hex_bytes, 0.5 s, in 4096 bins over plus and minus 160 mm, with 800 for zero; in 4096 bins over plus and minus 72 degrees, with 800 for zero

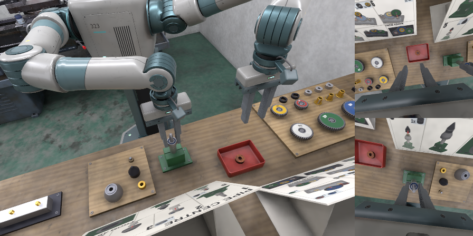R -62 525 396, 0 100 0, -95 0 -31, 30. L 184 448 413, 0 100 0, -96 0 -29, 43. Base. Camera 644, -6 73 68, 100 8 0

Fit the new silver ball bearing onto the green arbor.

806808819800800800FF6800800800800800800AA0800800800
